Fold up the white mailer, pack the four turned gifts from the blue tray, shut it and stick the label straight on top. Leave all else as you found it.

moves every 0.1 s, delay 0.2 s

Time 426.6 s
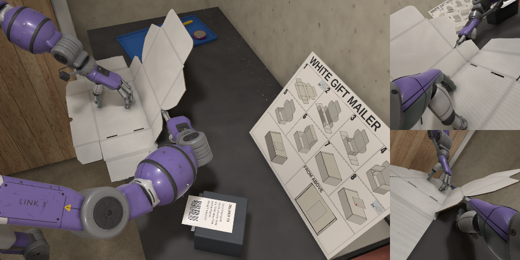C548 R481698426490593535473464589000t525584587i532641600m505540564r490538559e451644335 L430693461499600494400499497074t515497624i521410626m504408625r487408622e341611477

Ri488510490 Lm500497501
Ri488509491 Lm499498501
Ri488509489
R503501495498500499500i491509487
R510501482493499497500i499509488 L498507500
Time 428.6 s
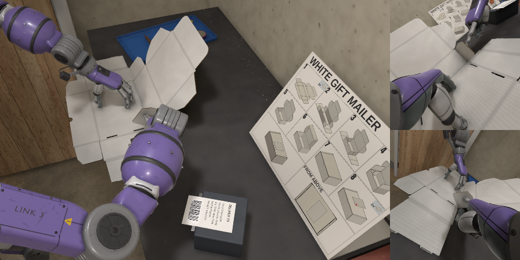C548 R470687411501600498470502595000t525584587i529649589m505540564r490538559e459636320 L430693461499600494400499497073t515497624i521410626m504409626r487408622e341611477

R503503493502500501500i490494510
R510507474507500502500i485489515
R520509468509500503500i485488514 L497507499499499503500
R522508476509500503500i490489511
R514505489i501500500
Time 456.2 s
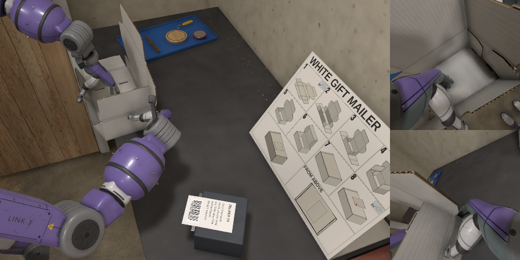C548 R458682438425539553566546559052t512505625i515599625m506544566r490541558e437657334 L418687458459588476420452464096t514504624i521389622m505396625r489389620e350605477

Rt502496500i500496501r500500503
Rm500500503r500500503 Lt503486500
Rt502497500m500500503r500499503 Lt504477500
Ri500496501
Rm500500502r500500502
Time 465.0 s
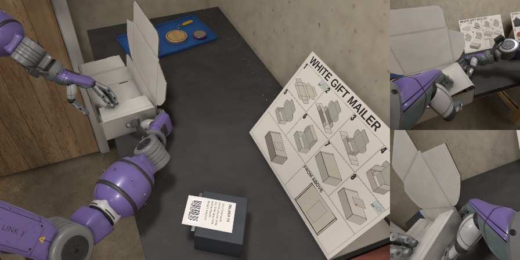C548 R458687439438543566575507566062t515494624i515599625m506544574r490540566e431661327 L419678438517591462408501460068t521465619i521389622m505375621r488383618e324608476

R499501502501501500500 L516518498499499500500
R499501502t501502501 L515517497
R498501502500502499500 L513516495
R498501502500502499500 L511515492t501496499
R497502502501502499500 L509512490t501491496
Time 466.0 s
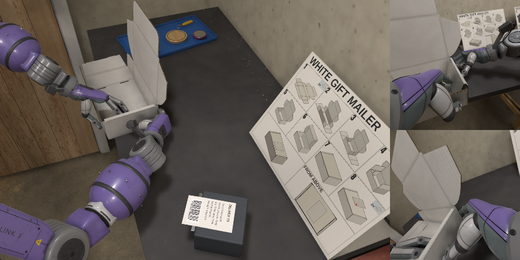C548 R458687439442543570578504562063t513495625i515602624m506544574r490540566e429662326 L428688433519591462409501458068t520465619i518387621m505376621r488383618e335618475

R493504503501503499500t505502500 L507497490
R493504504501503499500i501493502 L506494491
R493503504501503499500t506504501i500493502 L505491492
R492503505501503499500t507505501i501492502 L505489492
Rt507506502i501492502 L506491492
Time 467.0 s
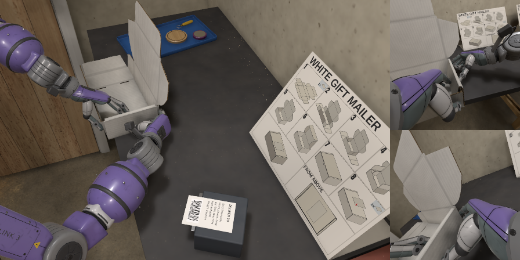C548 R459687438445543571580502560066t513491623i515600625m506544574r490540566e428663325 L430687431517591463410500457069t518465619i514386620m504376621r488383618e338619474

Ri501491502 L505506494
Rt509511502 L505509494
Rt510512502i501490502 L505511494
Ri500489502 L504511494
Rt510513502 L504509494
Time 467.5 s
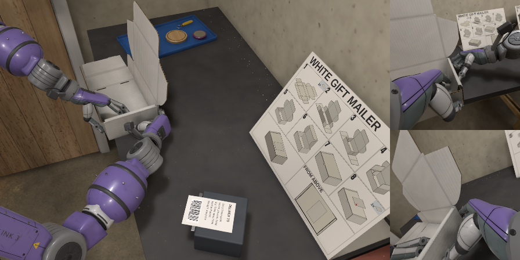C548 R458687438445543571580502560065t512492624i515601625m506544574r490540566e428663325 L430689430519591463410502457070t521465619i514384619m504375620r488383618e337620474

Rt511513502i500488502
Rt511514502
R493503506501503500500t512514502
Rt512515503i500487503
Rt513515503i501487503
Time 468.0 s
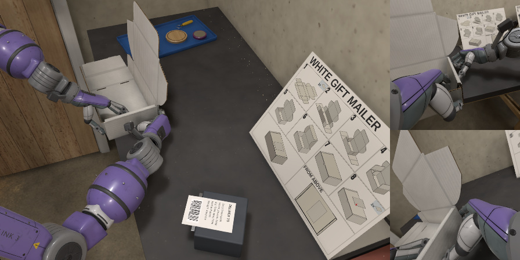C548 R458687438445543571579501561065t513493623i515601625m506544574r490540566e428663325 L430690430520591463410503457071t522464618i514382618m503374620r488383618e337622473

R493503506i501486503 L504505495
R493503506500501501500t513516503 L503503498
R494502506499500502500i501485503 L502501501
R495502506499499502500t513516502 L501499504
R496501505499499502500i501484503 L500498505
R497500503498499503500t512512501i500486502 L499497505
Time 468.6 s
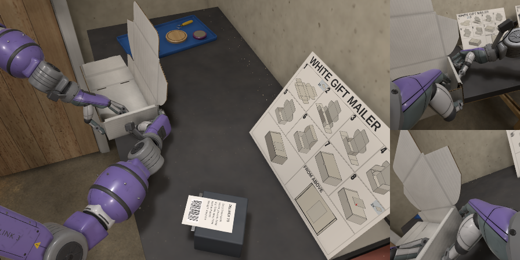C548 R458687438444543571579502562063t514494624i515601625m506544574r490540566e429663325 L430690431520591463410502457071t523464618i515382618m504375620r488383618e337621474

R498500502498498503500t509509501 L499496504
R497501502499500502500t507507501i499486502 L501497501
R496502502500502500500t504504500i499487501 L503498497
R495502501500503500500t502503500 L505499493
R495502501500503500500t501502500 L506499492t501490496
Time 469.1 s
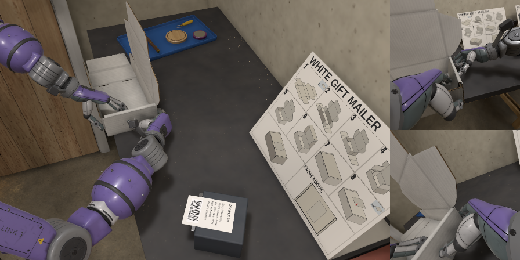C548 R458687439441543568577505564054t522501626i516597626m506544574r490540566e430662327 L429689434518591462409500458069t523464618i517383618m505376621r488383618e336618475

R494503502501503500500t501503500i500490501 L506497491
Rt501503500i500491501 L506494491
R493504503501502499500t501503501i500492501 L506491491
R493504504t501503501i500493501 L506489492
R493505504500503499500t500504501i500494501 L506488493
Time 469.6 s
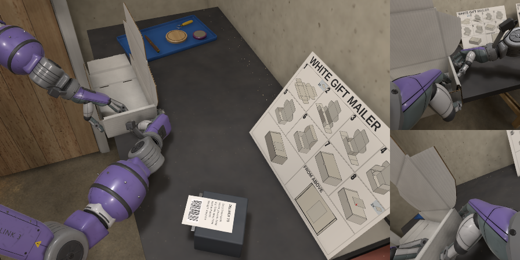C548 R458687439443542571579503561057t518497624i515595626m506544574r490540566e429663325 L429690432517591462409499458070t519465619i516383619m505376621r488383618e337619474

R492504504500503499500t500505501i500495501 L505488494
Ri500496501 L505490493
Rt499507502i500496501 L506493493
Ri501496501 L506497493
Rt500508502i501497501 L505501494
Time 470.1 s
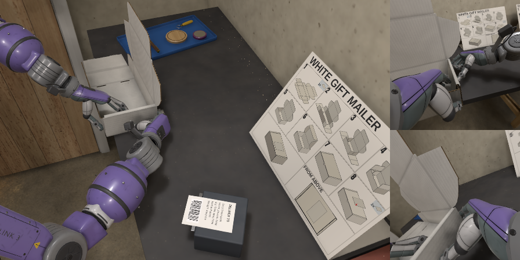C548 R458687439445542572580502560061t517493624i514595626m506544574r490540566e428663325 L429687431517591462410499457070t519465619i515385619m504376621r488383618e337618475

L505503494i507502501
Rt502508501i500497501 L505504494
R494504505 L504505495e507500500
Rt505507501 L504506496e507500500
Rt507507502 L504506496
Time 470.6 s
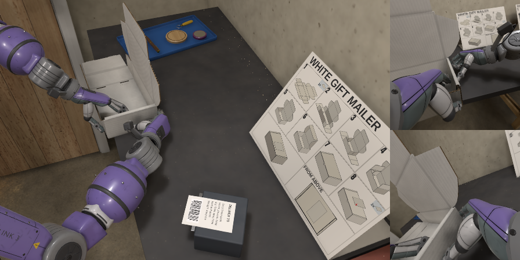C548 R458687439445543572580502560061t512495624i515598626m506544574r490540566e428663325 L430689430518591463410500457070t519465619i515384618m504375621r488383618e338620474

R495503504501502500500t508507502 L504507495
Rt509507502 L504507495
Rt510507502i501495501
Rt511507501i501495500
hold
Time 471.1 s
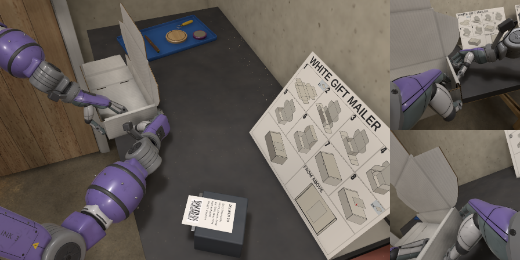C548 R458687439445543572580501560061t511495624i515599626m506544574r490540566e428663325 L430691430519591463410502457070t522464618i515382617m504375621r488383618e338621474

R495503505t512506501 L504503496
R496502505500501501500 L503502499
R496501505499500502500t513506502 L501500502
R497501505498499502500t513506502i499495501 L500498504
R498500504498499502500t513505502e505496503 L499497505
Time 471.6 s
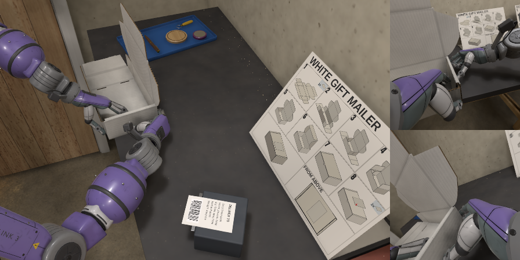C548 R458687438445543571579501561061t512496624i516599625m506544574r490540566e428663325 L430691430519591463410502457070t522464618i516382617m504375621r488383618e338621474

R499500502499498503500i499493502 L499495506
R499500501499498503500t510503500 L499495506
R498501500499500502500t506502500i499492502 L500497501
R497502500499502500500t502500499 L502499497
R496502500500502500500t499499500i499491502 L504499493i503504502
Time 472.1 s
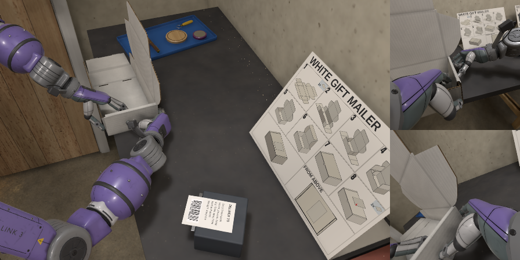C548 R458687439441542568577504564058t522499626i515601625m506544574r490540566e430662326 L429689433518591462409500458068t524462618i518382618m505376621r488383618e336618475

R496502501500502500500t498499500 L505499493
R496503501501502500500t498499500i500491502 L506497492
R495504502501502499500t498500500 L506495493
R494504502500502499500t498500500 L505492493
R494504502500502499500t497501500i500494501 L505490494
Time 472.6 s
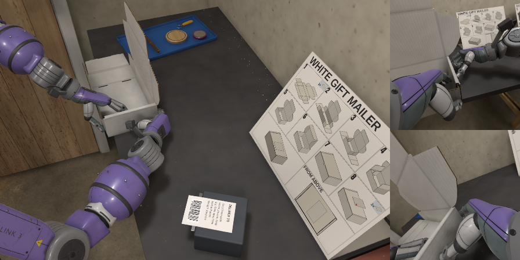C548 R458687439443542571579503561060t520496625i514598626m506544574r490540566e429662325 L429690432517591462409500458068t521463618i518383618m505376621r488383618e337619474

R494504502500502499500t497503500 L505488495
R494505503501503499500 L505487496
Rt498506501i501495501 L505489496
Rt499508502 L505493495
L505497494
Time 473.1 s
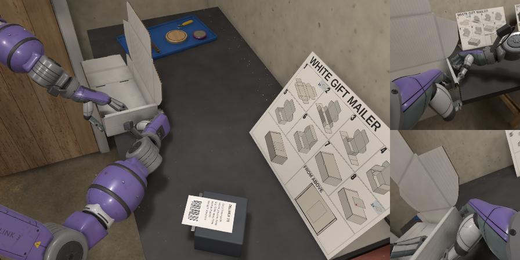C548 R458687439445542572580502560065t516491623i514598626m506544574r490540566e428663325 L430687430517591462409499458068t520463619i516385619m505376621r488383618e338618475

Rt499510502 L504501495
Rt499511502 L504503496
L504504496
Rt502511502i500494501 L504506496
R496503503t504512503 L504506497
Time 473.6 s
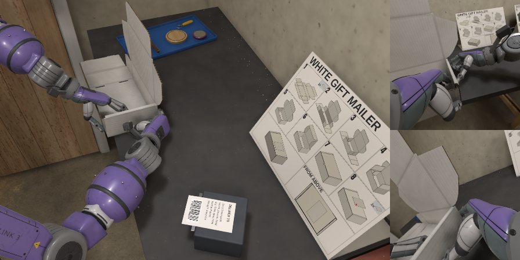C548 R458687439445542572580502560065t513491623i515599625m506544574r490540566e428663325 L430688430517591462409500458068t520463619i516385619m505376621r488383618e338619474

Rt506512503 L503506497i505503502
Rt508512503 L503507497
Rt509511503i499492502
Rt510511503i499491502
Rt511511502
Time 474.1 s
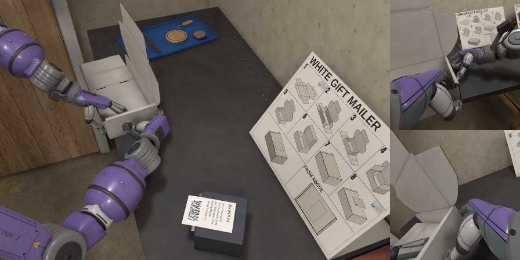C548 R458687439446543572580501560063t509494624i516600625m506544574r490540566e428663325 L430691430518591462409501458068t521462618i516383618m505376621r488383618e338621473

Rt512511502i499490502
Rt513510502i499489502
R498502505500500501500t514511502 L506501498
R500501506t515511502i499489502 L508501500
R502501507500499501500t515511502i499488502 L509500502499501501500
R502501506500499501500t516510502 L509500502
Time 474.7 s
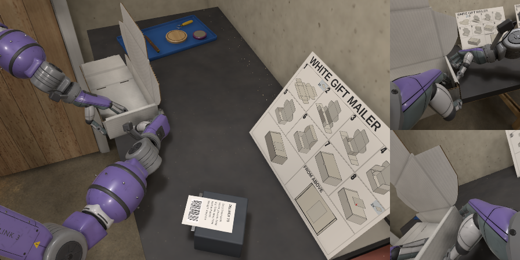C548 R458688439445543572579500561063t511494624i515600625m506544574r490540566e428663325 L431691430518591462409501458068t522462618i516383618m505376621r488383618e338622473

R502501506500499501500t516510502 L509500503
R501501505499498502500i500487503 L508500503500501500500e509495502
R501500504497493504500t515509502i500486503 L505500503e507495502
R502499502495490506500 L503500503e504496501
R501496502492491509500t509506501i500485503 Le502498501
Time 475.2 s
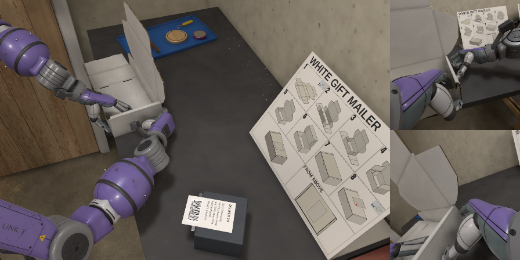C548 R461688441442543569577501564061t517497625i515601625m506544574r490540566e431661328 L434691432519591462410501457068t523463618i517384618m505376621r488383618e341621474

R500494503488494512500t504503500i500486502
R500494503485496513500t502500499
R500494503484496513500t500498499i501486502
R500494503484496514500t498497499
R500494503485496514500t496497500
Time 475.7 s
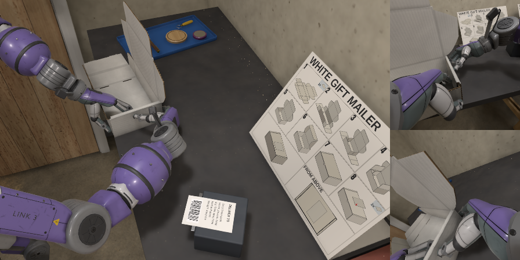C548 R463685441427542555567524570055t525501626i514599625m506544574r490540566e440655334 L434691433519591462410501457068t524463618i518384619m505376621r488383618e341620474

R500494503485497513500t493497500i501487502
R500494503485499512500t492497500
R498495504488503511500
R495497504492509508500
R493499502495514505500
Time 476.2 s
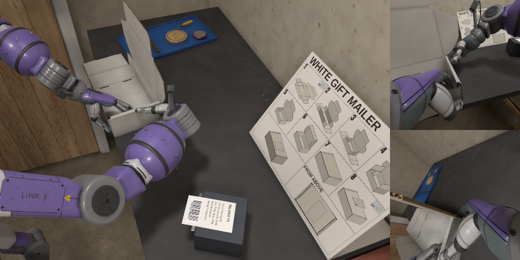C548 R464681442418537543557554562060t517496625i515598625m506544574r490540566e447645343 L434691432518591462410501457069t524464618i518384619m505376621r488383618e341620474

R492499501497515503500
R493499501499510503500e497507486
R494500501500504502500t499499499
R496500501
Ri499488502
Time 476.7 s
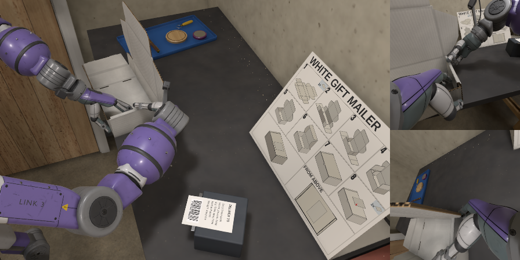C548 R463680444426535558565561546060t516496625i516598626m506544574r490540566e446648338 L434691432519591462410501457069t524464618i518384619m505376621r488383618e341620474

R496500500500499501500
R495502499503500497500
R493504498506501493500
R492505498508501490500i499488501
R492505498508500490500 L502499501
R492506498508500489500
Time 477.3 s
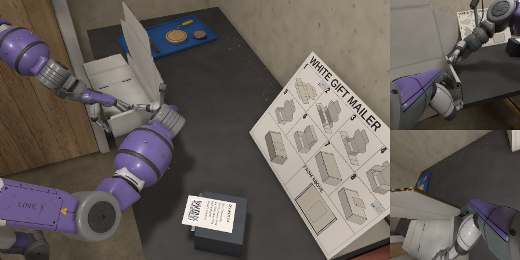C548 R462681443429537560569555547061t515495624i516598626m506544574r490540566e445650335 L434691432518591462410500457069t525464618i518384619m505376621r488383618e341620474

R492508498508501489500t496502501
R492510498509501488500t492503501
R492510498508500488500t488504501i501489502
R493510498505500491500t487505501
Rt482505501
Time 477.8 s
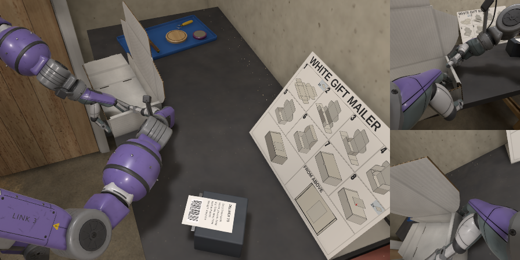C548 R461682443438540567578534552064t527492624i513598625m506544574r490540566e440655329 L434691432518591462409500458068t524464618i518384619m505376621r488383618e341620474

Rt479505501i502489503
R495509499500499498500t476505501
Rt474506500i503489502
Rt472506500
Rt470507500
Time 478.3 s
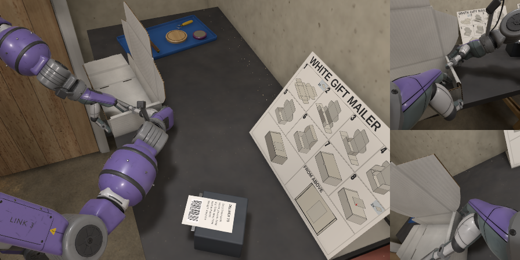C548 R461683443440540569580527553063t532493624i513598626m506544574r490540566e439656328 L434691432518591462409500458068t524464618i518384619m505376621r488383618e341620474

Rt468508500i502490502
Rt468508499
Rt468509499i502491502
Rt468509498
Rt469508498
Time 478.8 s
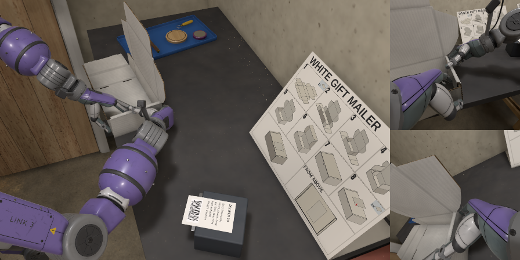C548 R461682443440540570580528553063t529493624i515598626m506544574r490540566e439656328 L434691432518591462409500458068t524463618i519384619m505376621r488383618e341620474

R495511498t469508498
Rt468508498
R495511498500498497500t468509498i502491501
R496509499497498502500t467509498 L503498502
R498507500493498507500 L503496503500500500500
R499505502491498509500t468509498i501491502 L503495504
R500503502491497510500t471510498i500492502 L502494505
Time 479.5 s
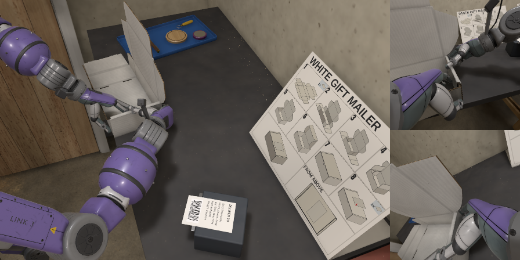C548 R461682443439540569579531552062t524494624i516598625m506544574r490540566e440656329 L434691432518591462409500458068t524463618i519384619m505376621r488383618e341620474

R502503503491497511500t476511498 L502494505500499500500
R503503503491497511500t482512498 L502494505i501500500
R501504501494497508500t488512499i498492501 Li500501500
R500504499 L502497505
Rt494509500 L502498504
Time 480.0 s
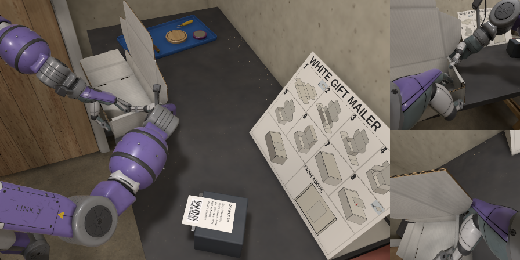C548 R462680445431537562570554547062t502494623i518598626m506544574r490540566e444651336 L434690433518591462410500457067t524464619i521387620m505376621r488383618e341619474

Rt497509500i497493501
Rt499508501i497492501
Rt501507501i496492501m500499500
Rt503506501i496492501
Rt504505501
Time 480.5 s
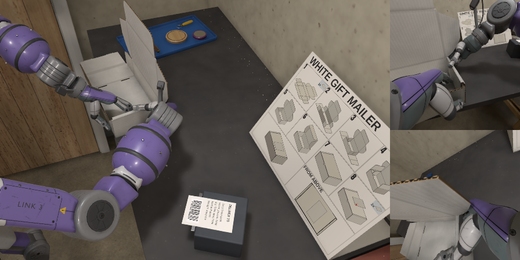C548 R462680445429536561568556546058t503498623i517598626m506544574r490540566e445650337 L434689433518591462410500457067t524463619i521388620m505376621r488383618e341619474

R497505493499500501500t505503501i496492501 L500498500501501500500
R493505483499503501500t505501501m500501500 L496498493501503500500
R489505474499505501500t505499501 L491497487500505499500
R486504472499506501500t504497500i495491501e495509465 L489498484500506499500
R488503478498505502500t503495499 L492498487500505500500
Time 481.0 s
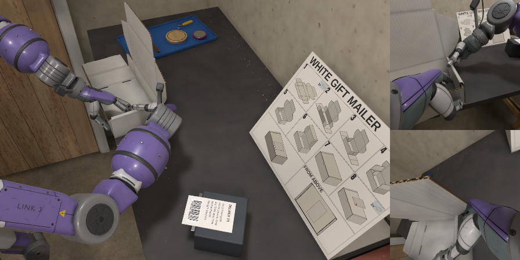C548 R462680443430536562569556546055t510501625i516599625m506543574r490540566e444651334 L433689432517591462409500459066t524463619i521388620m505376621r488383618e341619474

R492504487t502495499 L497499493
L500498499500501500500
L502498502
hold
hold
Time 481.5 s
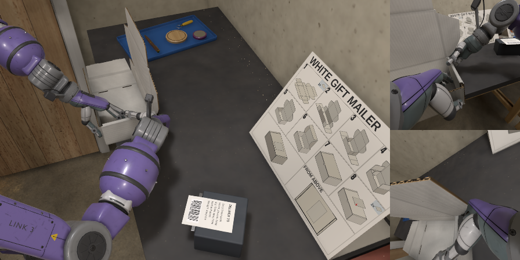C548 R458680435435536567573555541060t515496624i515598625m506544574r490540566e442654323 L429689426514591460406500465066t523463619i521388620m505376621r488383618e339619474

R502504500498499503500 L500497503
R508503502497498504500 L498495505500499500500
R512502503497497504500 L496494506
R513501499497498504500i498496500 L496493506t500492496
R517499481i499499500 L495486505500499499500t501491495
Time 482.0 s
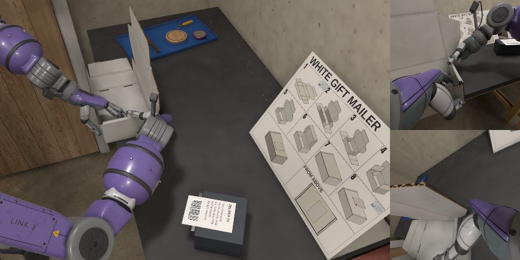C548 R460680436433535565570558541059t515495624i513594626m506544574r490540566e443653324 L428688427514591460406500465063t524460617i521388620m505376621r488383618e338618475

R517497461i499500500 L495478507
R504495453i501501500 L495473506i501501501
R486492456i502501500 L496473506t500496498i501500501
R471487464500499500500i502502500 L496474506
R464481471i502504500 L495475506
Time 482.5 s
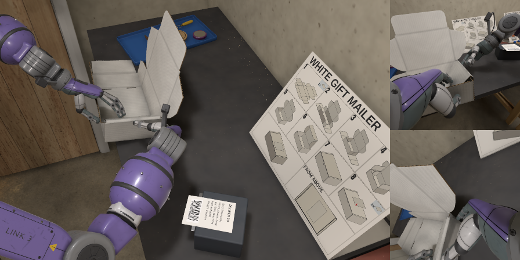C548 R465679421431535564568561541059t515495624i512594626m506544574r490540566e446651316 L425679430516591461407501464055t525451613i521387620m505376621r488383618e333613476

R467475483500497499500 L494478509501501501500i500501500
R474470492501495496500 L493481512
R485475504501490492500 L490489516502502502500e486483501
R493482511501487489500 L487495520503503503500
R496486515502485488500 L486497522504504503500
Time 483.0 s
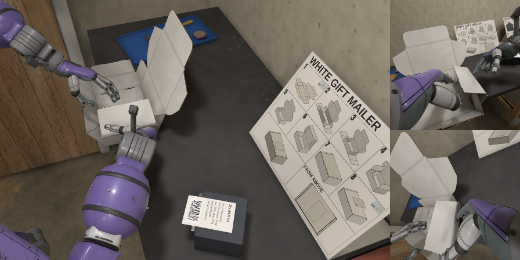C548 R450667411430538561569557544061t515495624i515598626m506544574r490540566e443650300 L422667434515591462406500465053t524450612i521388621m505376621r488383618e327605477

R496487515502485487500 L486498521504504503500
R496487514502485487500 L486497520504504502500
R497487514501485486500 L486498521504504503500
R497488514501485487500 L486498521504504503500
R497491515501485486500 L486498522505504503500
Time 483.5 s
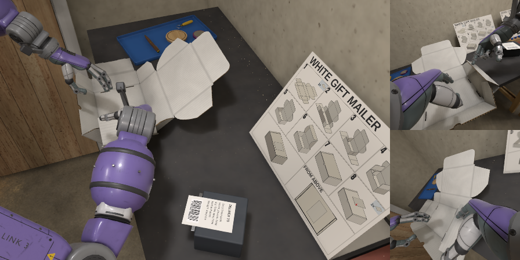C548 R448661417427553543566541563061t515495624i515598626m506544574r490540566e449646308 L415666445508594467404498471053t524450612i521387620m505376621r488383618e319600476

R496495515502485487500 L485498522505504503500
R496499514502485487500 L485498521504504503500
R496500514502485487500 L484499521504504502500
R496501514502486486500 L484500522504503502500
R496501514501486486500 L484501522504503503500
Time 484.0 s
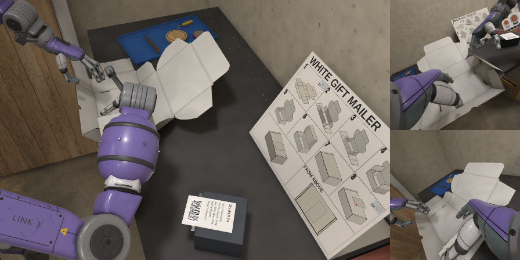C548 R446658424432569525554524580061t515495624i515598626m506544574r490540566e454642319 L407665457501597474403495478053t524450612i521387620m505376621r488383618e312597474

R496501514501486487500 L485501521504504503500
R496501515502485487500 L484501522504504503500
R495501515502485487500 L484501522504504503500
R495500514502486487500 L484501521505504503500
R496501513502486486500 L485501520505504503500
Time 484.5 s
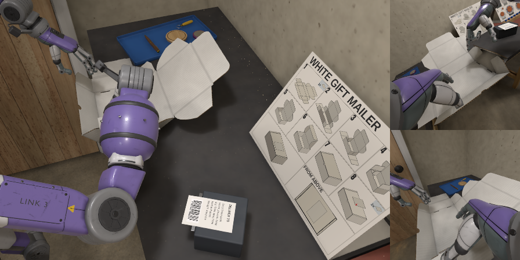C548 R444660431446583511536511593061t515495624i515598626m506544574r490540566e456639330 L399665468496598481402493484053t524450612i521387620m505376621r488383618e306596471

R496502513502485486500 L485501520504504502500
R496503513501485487500 L485501521504503502500
R495504513501486487500 L485501522504503503500
R495504512502486487500 L485500521504504503500
R495503512502485486500 L484501521504504503500
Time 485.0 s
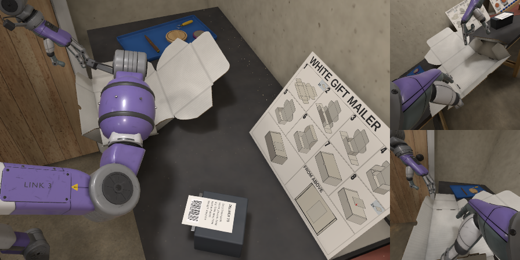C548 R443661437465594502512503599061t515495624i515598626m506544574r490540566e456635339 L391666479491599490401490490053t524450612i521387620m505376621r488383618e302595469

R495504513502485486500 L485501520505504503500
R495504514502486487500 L485501520505504503500
R495505513501487488500 L487501519504503502500
R497502509501491492500 L491501513
Re502495503
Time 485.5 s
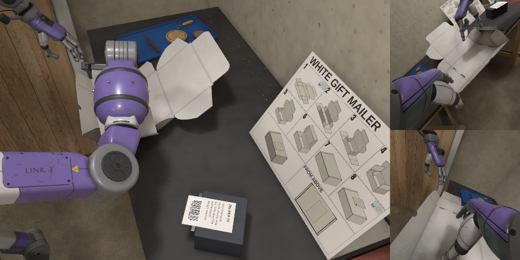C548 R441663444488599499486500599061t515495624i515598626m506544574r490540566e456632348 L383666490485599498401485496053t524449612i521387620m505376621r488383618e300595468

hold
hold
Rt500509500i507509498m499495494r500498493
Rt500525500i508515495m499498492
Rt499538500i507511496m499498492r500498494
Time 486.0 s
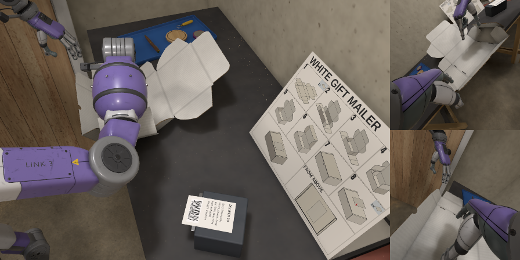C548 R441664445493600499481500598061t515495624i515598626m506544574r490540566e456630350 L382666493485599499401485496053t524449612i521387620m505376621r488383618e299595468

Rt501537497i504508497m500499495
Rt504540487i502508496m500499497
Rt507539479
Rt508535475i501507496
Rt507527475i501508496
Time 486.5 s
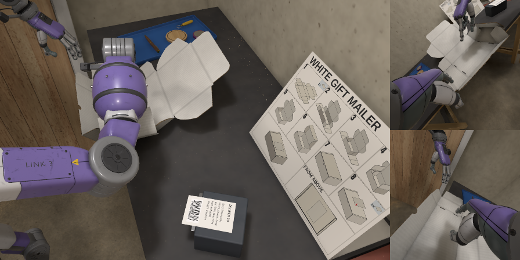C548 R441664445493600499481500598014t517548618i524612622m505540564r490538559e456630350 L382666493485599499401485496053t524449612i521387620m505376621r488383618e299595468

Rt505519481
Ri501507496
Ri501507495
Ri500507495
Ri500507495
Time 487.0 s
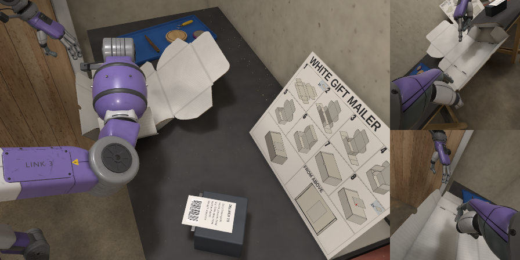C548 R441664445493600499481500598000t526583589i525620618m505540564r490538559e456630350 L382666493485599499401485496053t524449612i521387620m505376621r488383618e299595468

Ri500507495
R499500499i501507495
R499499499i501507495
R499499499i501507495
Ri501507495
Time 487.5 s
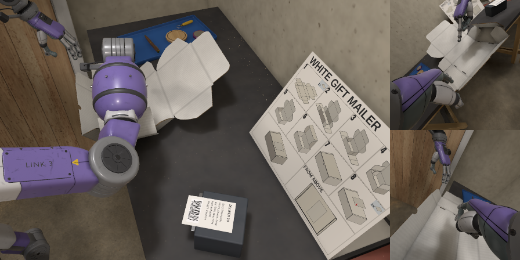C548 R441664445493600499481500598000t526584588i525626614m505540564r490538559e456630350 L382666493485599499401485496053t524449612i521387620m505376621r488383618e299595468

Ri501506494
Ri500506494
Ri500506494 Lt503497501i500507504m499511504r499509503
Lt499513506m499515505r499510504
Ri501506494 Lt499513505i500508503m499514503
Ri501506494 Lt499513505i500503501m500509501
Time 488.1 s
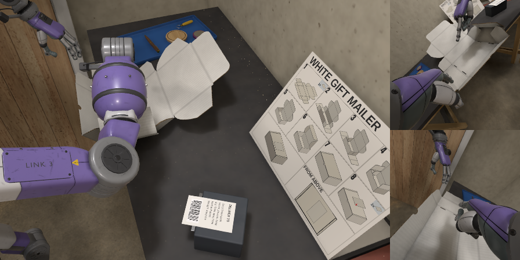C548 R441663445493600499481500598000t526584588i525633608m505540564r490538559e456630350 L382666493485599499401485496051t525449612i521388621m505378622r488384618e299595468

Ri501506494 Lt498513504m500504500
Ri501506494 Lt497508502i500499500
Ri501506494 Lt495509504
Ri501505493 Lt496507505
hold
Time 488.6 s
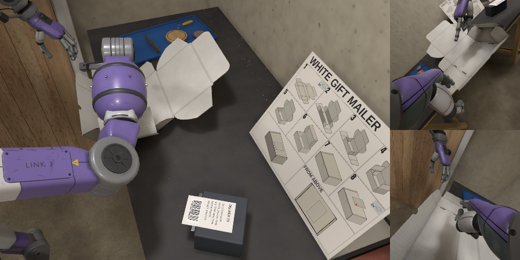C548 R441663445493600499481500598000t526584588i526639602m505540564r490538559e456630350 L382666493485599499401485496058t523467620i521394624m504393625r488393622e299595468

Ri500504495
Ri500504495
hold
Ri500501498
R503499496 L502499497
